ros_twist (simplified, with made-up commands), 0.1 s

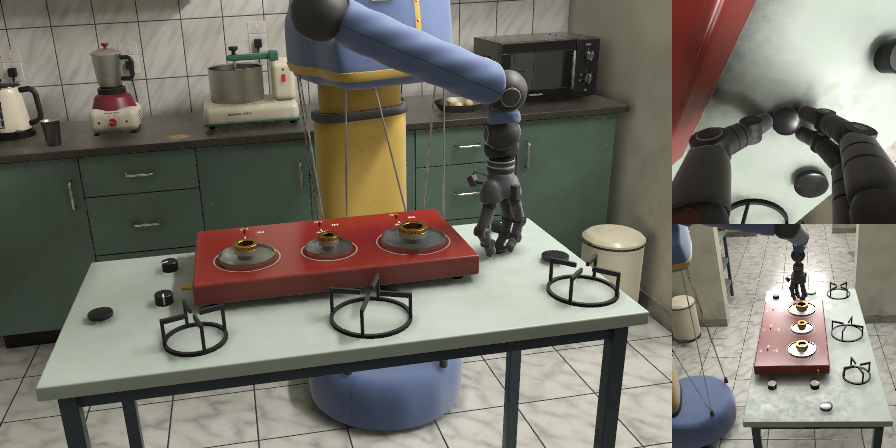R 731 -55 23, 0 0 -100, -30 95 0, 31, tips 0 -26 176, 15 27 178, -15 27 178. Base. Camera 1953 -950 632, -87 35 -34, 39 92 -5

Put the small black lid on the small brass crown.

twist: {linear: {x: -0.001, y: -0.005, z: 0.034}, angular: {x: 0.00, y: 0.00, z: 0.00}}
gripper: {position: 0.016}
thumb: {thumb_x: 0.000, thumb_y: 0.000, thumb_z: 0.000}
index: {index_x: 0.000, index_y: 0.000, index_z: 0.000}
middle: {middle_x: 0.000, middle_y: 0.000, middle_z: 0.000}
cmd_vel: {linear: {x: 0.000, y: 0.000}, angular: {z: 0.00}}
